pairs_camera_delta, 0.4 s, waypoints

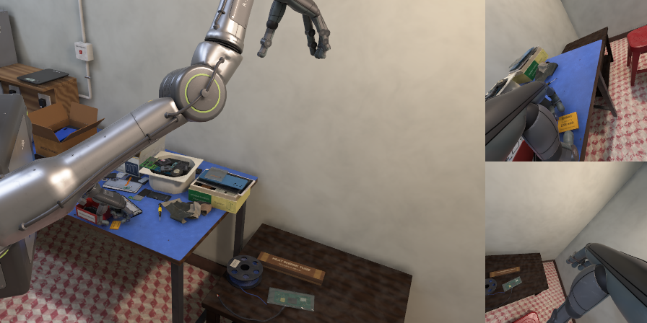R 110 -260 978, -7 88 48, 94 -10 31, 114, tips 18 -13 147, 25 124 148, 5 125 149, -15 125 145, -33 123 122. L -504 250 1654, -7 87 48, -96 8 -27, 27, tips 19 -25 128, 20 -87 130, 8 -52 89, -12 -48 78, -26 -46 71. Camera 1054, 7 -87 -48

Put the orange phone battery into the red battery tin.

R: position x=+0 y=+0 z=+0 rotation rx=+0.1 ry=+0.0 rz=+0.0 | L: position x=-1 y=+9 z=+6 rotation rx=+0.1 ry=+0.0 rz=+0.0 grip=-1 thumb thumb_x=+0 thumb_y=+0 thumb_z=+0 index index_x=-1 index_y=+0 index_z=+0 middle middle_x=+0 middle_y=+0 middle_z=+0 ring ring_x=+0 ring_y=+0 ring_z=+0 little little_x=+0 little_y=+0 little_z=+0
